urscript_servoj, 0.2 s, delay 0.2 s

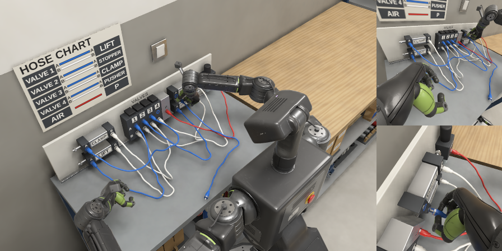R joints 90 21 -80 68 61 -94 148, 658 -135 124, 45 38 -81, 2 -91 -42, 3, tips 18 33 106, 19 57 109, 7 45 62, -10 43 55, -22 42 51. L joints 81 101 -75 109 137 -61 -1, 360 345 180, -17 -65 -74, -97 25 0, 14, tips 17 -26 106, 17 -68 108, 6 -43 74, -10 -40 66, -22 -39 60. Torso joints 376. Base. Camera -284 616 1147, 55 -46 -70, -67 -74 -4
servoj([1.5676, 0.3638, -1.4034, 1.1954, 1.0581, -1.6366, 2.5757]) # right
rq_move(248) # right
set_thumb([0.018, 0.033, 0.106]) # right
set_index([0.019, 0.057, 0.109]) # right
set_middle([0.007, 0.045, 0.062]) # right
set_ring([-0.010, 0.043, 0.055]) # right
set_little([-0.022, 0.042, 0.051]) # right
servoj([1.4184, 1.7559, -1.3094, 1.9109, 2.3837, -1.0565, -0.0109]) # left
rq_move(217) # left
set_thumb([0.017, -0.026, 0.106]) # left
set_index([0.017, -0.068, 0.108]) # left
set_middle([0.006, -0.043, 0.074]) # left
set_ring([-0.010, -0.040, 0.066]) # left
set_little([-0.022, -0.039, 0.060]) # left
set_torso([0.376])
set_base([0.000, 0.000, 0.0000])

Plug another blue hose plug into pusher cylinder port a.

servoj([1.5734, 0.3398, -1.3973, 1.1317, 1.0779, -1.6418, 2.5291]) # right
rq_move(255) # right
set_thumb([0.019, 0.040, 0.102]) # right
set_index([0.020, 0.048, 0.103]) # right
set_middle([0.007, 0.045, 0.063]) # right
set_ring([-0.010, 0.043, 0.056]) # right
servoj([1.4181, 1.7555, -1.3097, 1.9100, 2.3840, -1.0567, -0.0114]) # left
rq_move(216) # left
set_index([0.017, -0.068, 0.107]) # left
set_little([-0.021, -0.039, 0.060]) # left
set_base([0.000, 0.000, -0.0001])
